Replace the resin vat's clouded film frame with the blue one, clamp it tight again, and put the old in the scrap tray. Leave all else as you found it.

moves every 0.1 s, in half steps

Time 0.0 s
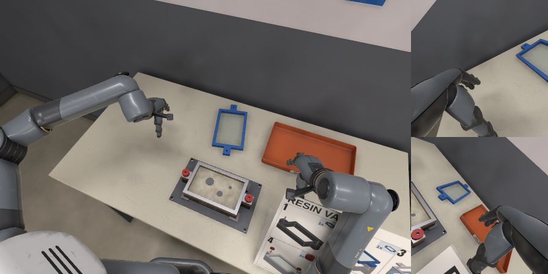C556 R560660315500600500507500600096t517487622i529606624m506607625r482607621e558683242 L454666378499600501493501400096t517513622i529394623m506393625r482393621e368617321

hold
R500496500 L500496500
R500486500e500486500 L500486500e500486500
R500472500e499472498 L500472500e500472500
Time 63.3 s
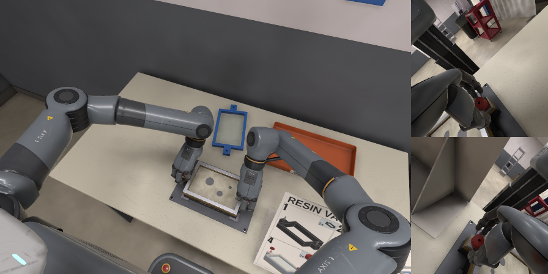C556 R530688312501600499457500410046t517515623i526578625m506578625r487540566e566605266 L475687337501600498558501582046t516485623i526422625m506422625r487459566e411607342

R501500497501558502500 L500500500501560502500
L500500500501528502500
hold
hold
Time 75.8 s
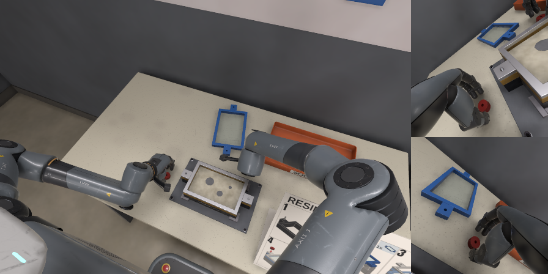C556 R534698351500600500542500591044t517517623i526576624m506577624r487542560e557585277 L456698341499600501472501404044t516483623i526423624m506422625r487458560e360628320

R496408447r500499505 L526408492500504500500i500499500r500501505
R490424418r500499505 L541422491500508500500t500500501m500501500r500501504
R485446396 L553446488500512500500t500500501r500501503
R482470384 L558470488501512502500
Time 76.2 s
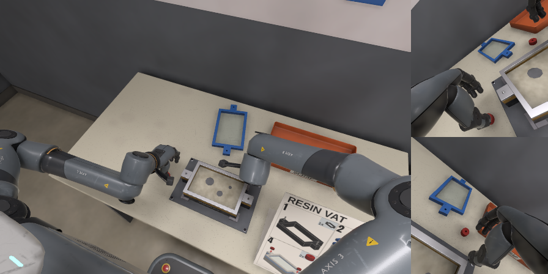C556 R532682335500600501541499591047t517515623i526578624m506579624r487540566e564572263 L464682339500600501466501406046t516485624i526422624m506422625r487460566e365625325

R481484382 L559482490500512500500r500500501
R483496401e519488444 L551492492500510500500e543510519
R488502426 L535498494500508500500e533506514
R493502460 L517502497e517504506
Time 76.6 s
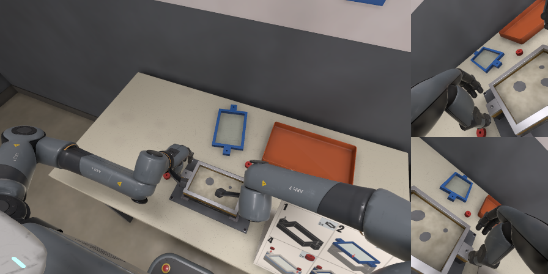C556 R530680314500600501541499591047t517515623i526578624m506579624r487540566e569569250 L475680337499600501459501409046t516485624i526422624m506422625r487460567e374628329

R497502486 L504502500
hold
hold
R500522500 L499522498
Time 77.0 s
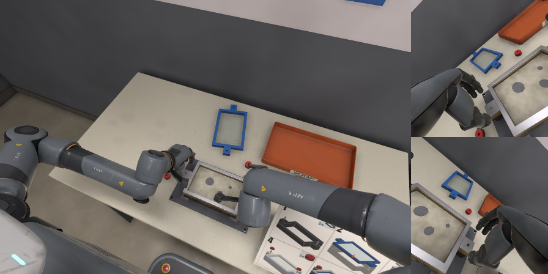C556 R529680312500600500541500591047t517515623i526578624m506579624r487540566e569570249 L476680337500600501459501409046t516485624i526422624m506422625r487460567e375628329

R502542499500498500500 L499544498
R503552501 L497552499
R503550501 L497550499
R500540500 L498540501
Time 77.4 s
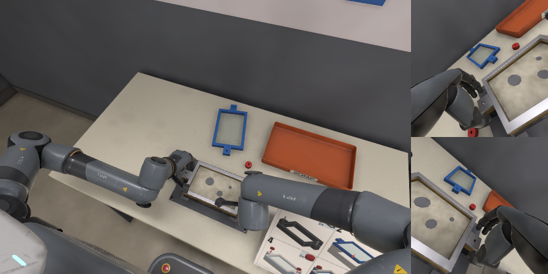C556 R530690312500600500541500591047t517515623i526578624m506579624r487540566e569576255 L475690337499600501459501409046t516485624i526422624m506422625r487460567e375632327

R500530500 L500530500
R500516500 Le503500501
L499504498
hold
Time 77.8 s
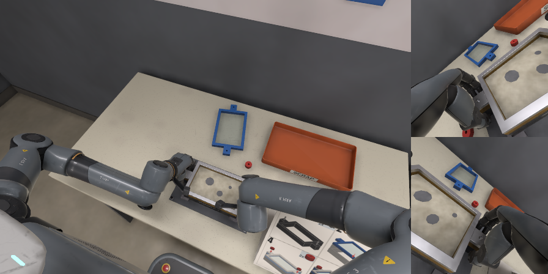C556 R530694312500600500541500591047t517515623i526578624m506579624r487540566e569579257 L475694337500600501459501409046t516485624i526422624m506422625r487460567e375633327

hold
Rt500503500i500498500m500498500 Lt500497500i500502500m500503500
R500500500500498500500t500508500i499493500m500492500 L501498502500498500500t500491500i499508500m500508500
R498500501500500500500t500512500i499489500m500488500 Lt500488500i499511500m500512500
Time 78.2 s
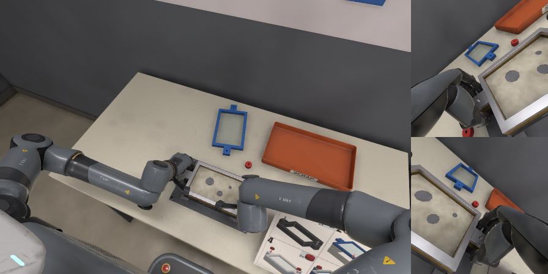C556 R530694312500600500540500592037t517520623i526574624m506574624r487540566e569579257 L475694337500600501460501409036t516480624i526427624m506427625r487460567e375633327

Rt500511500i499489500m500488500 L501500502500502500500t500488500i499511500m500512500
R498500501500502500500t500509500i499490500m500489500 Lt500489500i499511500m500511500
R500500500500502500500t501502499i500501500m500499499 L500502500500502500500t501495498i500500499m500502498
Rt502512497i500497499m500496497r500500498 L499502498t502484495i500504498m500505496r500500497
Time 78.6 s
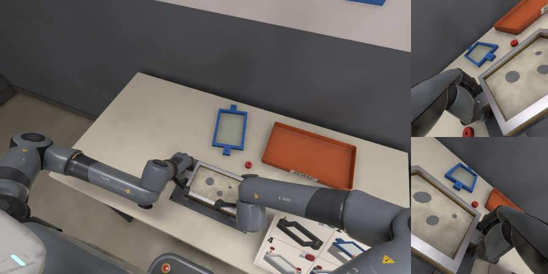C556 R529694313500600500541500591027t516524624i525568625m506567625r487540566e569579257 L475694337500600501458501409026t516475624i525432625m506433625r487460567e375633327

R499498498t503522493i500493497m500492495r500500497 L499500498t503475491i499508497m500509495
R500482500t503524493i499490497m500489496 L500482500500498500500i499510498m500511496r500500497
R501466502t503524492i499488496m500486495r500500497 L498464501t503476492i499513497m500514496r500500497
R497454506500498500500i499488497r500500497 L495450503m500514495r500500497
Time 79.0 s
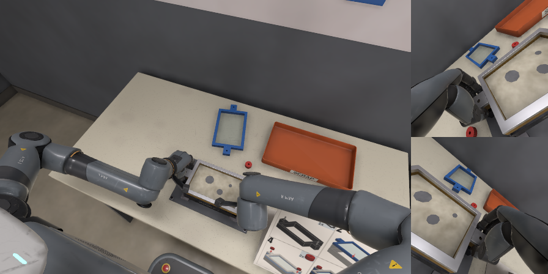C556 R529691312500600500541500591025t517526623i525567624m506567624r487541563e569577255 L475690337500600501459501409024t517473623i525432624m506432625r487460563e374632327

R490450515 L487448510r500500497
R469462543500496500500r500500497e477476532 L465464536500496500500r500500497
R446480572500494500500 L443482562500494500500
R433490589499494498500 L427494578500494500500r500499498e438444484
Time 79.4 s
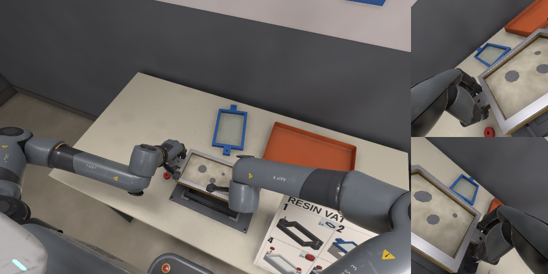C556 R521683323500600500538500592024t516526623i525567624m506567624r487541559e565572261 L467682346500600501461501408024t517473623i525432624m506432625r487460559e367625327

R430492591500494500500r500501498 L424498580500494500500e441442481
R434494586500494500500 L426498576500492500500e449446478
R440498580502494499500 L434498570500492500500t502476492r500499498
R441500582503494501500r500501499 L435498571500494500500
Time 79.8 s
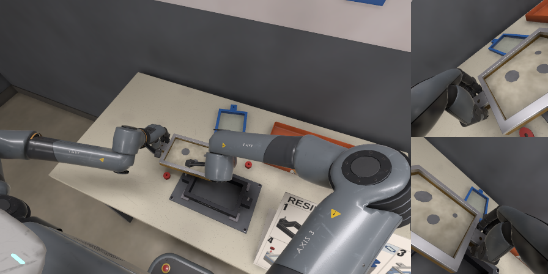C556 R507683342501600500534500594024t517526623i525567624m506567624r487542557e554575277 L451682362500600501466501406024t516473623i525432624m506432625r487458557e356613322

R439504587501494502500 L431504573500494500500
R437508591500494500500 L429510574501492502500
R434512590502494499500 L428514575501492502500
R435518588503494501500 L430518574502494499500
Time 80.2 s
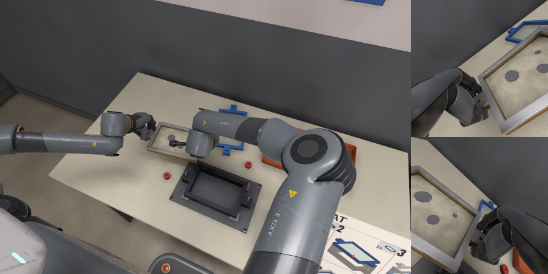C556 R492685361500600499529501596024t517526623i525567624m506567624r486542557e541583289 L435685379499600501471500404024t516473623i525432624m506432625r487458556e351607318

R439526583503494501500 L433526568502494499500e495490496
R447546573503494501500 L442544560500494500500
R455564562503496501500 L452558553
R473566538502498499500 L471564530500498500500
